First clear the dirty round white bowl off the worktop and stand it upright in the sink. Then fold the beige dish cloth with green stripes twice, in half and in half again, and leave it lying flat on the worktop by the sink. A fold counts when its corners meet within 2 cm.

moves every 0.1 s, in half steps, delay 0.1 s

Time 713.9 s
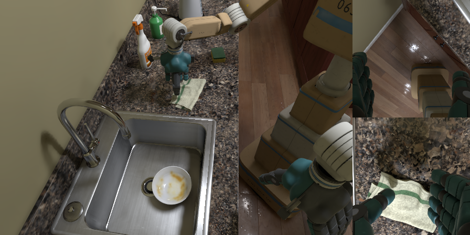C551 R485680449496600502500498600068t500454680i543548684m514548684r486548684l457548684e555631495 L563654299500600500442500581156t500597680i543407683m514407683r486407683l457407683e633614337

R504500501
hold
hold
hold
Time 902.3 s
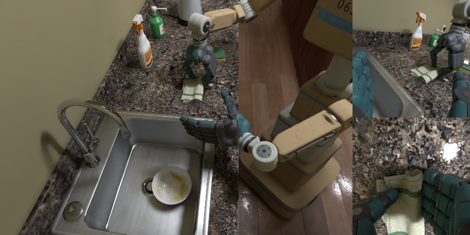C551 R513688470500600500597500475048t500460680i543535684m514535684r486535684l457535684e574637524 L515665392443511581578477558156t500597680i543407683m514407683r486407683l457407683e627628365

Rt500492500
R501498501
Rt500497500
Rt500499500
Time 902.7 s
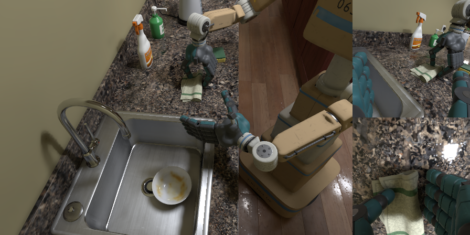C551 R512688470500600500597500475060t500453680i543539684m514539684r486539684l457539684e573637524 L515665392443511581578477558156t500597680i543407683m514407683r486407683l457407683e627628365

Rt500500501
R503498500t500501501
R503496500499500501500t500502501
R504492498500500503500t500503500
R504488498502500504500t500503500
R503482497t500504500
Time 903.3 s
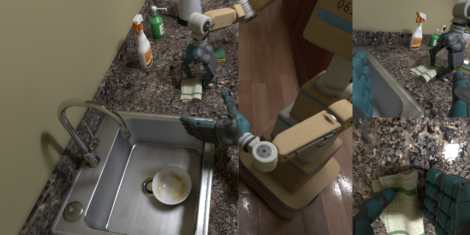C551 R512687470499600500597501475059t500454681i543539684m514539684r486539684l457539684e574637525 L515665392443511581578477558156t500597680i543407683m514407683r486407683l457407683e627628365

R503482500500498503500t500504500i500497500m500497500r500497500l500497500
R500486503502496504500t500505500
R502492504502494504500t500505500i500494500m500494500r500494500l500494500
R502494504500492506500t500506500
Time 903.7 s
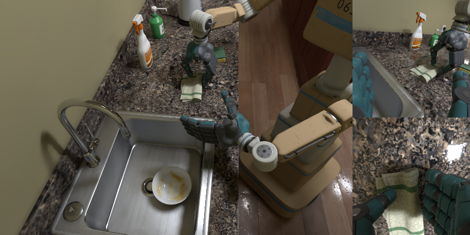C551 R512685471496600501597504477053t500458681i543537684m514537684r486537684l457537684e574636525 L515665392443511581578477558156t500597680i543407683m514407683r486407683l457407683e627628365

R500494506500490506500t500506500i500494500m500494500r500494500l500494500
R500492506502492504500t500506500i500495500m500495500r500495500l500495500
R502492504502492504500t500506500i500494500m500494500r500494500l500494500
R502494504500492506500t500506500i500494500m500494500r500494500l500494500
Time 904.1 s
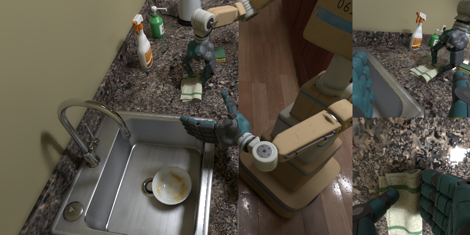C551 R511684472492600501598508484039t500464681i543529684m514529684r486529684l457529684e575636527 L515665392443511581578477558156t500597680i543407683m514407683r486407683l457407683e627628365

R502494504499494504500t500506500
Rt500502500i500499500m500499500r500499500l500499500
Rt500504499i500498499m500498499r500498499l500498499
R501496499501500501500t500503500i500500499m500500499r500500499l500500499
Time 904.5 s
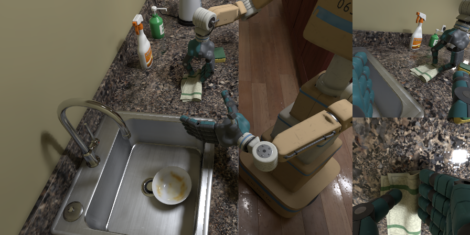C551 R511684472490600501599510487031t500468681i543526684m514526684r486526684l457526684e575635529 L515665392443511581578477558156t500597680i543407683m514407683r486407683l457407683e627628365

hold
Rt500502500i500501500m500501500r500501500l500501500
hold
hold
R499498501500500497500
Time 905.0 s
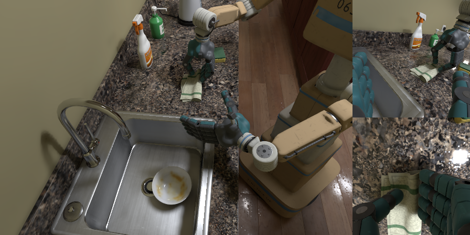C551 R511684472490599501599510487029t500471680i543525683m514525683r486525683l457525683e575636528 L515665392443511581578477558156t500597680i543407683m514407683r486407683l457407683e627628365

R494500503
R492502503500500497500
R492502503
R493502502499500499500
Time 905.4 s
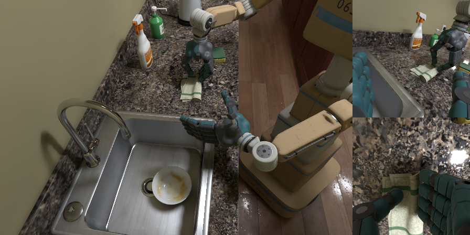C551 R509685473492600501599508487029t500471680i543525683m514525683r486525683l457525683e574635528 L515665392442511581578477558156t500597680i543407683m514407683r486407683l457407683e627628365

R496502502499500499500
R499504501
R500504500500500500500
R501504499
